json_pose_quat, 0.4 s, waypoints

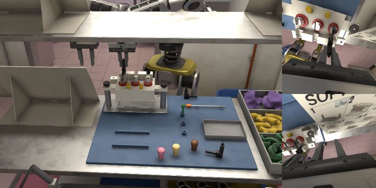R 493 -205 1111, 0 0 -100, 34 -94 0, 36. L 401 -77 1086, -13 -5 -99, 36 -93 0, 13. Base. Camera 1380 448 1637, -77 -35 -54, -40 91 -2
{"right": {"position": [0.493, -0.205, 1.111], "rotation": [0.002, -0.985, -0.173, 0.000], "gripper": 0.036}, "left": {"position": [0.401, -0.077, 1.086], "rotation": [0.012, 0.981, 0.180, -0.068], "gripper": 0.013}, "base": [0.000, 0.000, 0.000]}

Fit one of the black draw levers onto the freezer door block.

{"right": {"position": [0.493, -0.206, 1.111], "rotation": [0.000, -0.986, -0.168, -0.001]}, "left": {"position": [0.400, -0.077, 1.079], "rotation": [0.013, 0.982, 0.176, -0.070], "gripper": 0.000}}
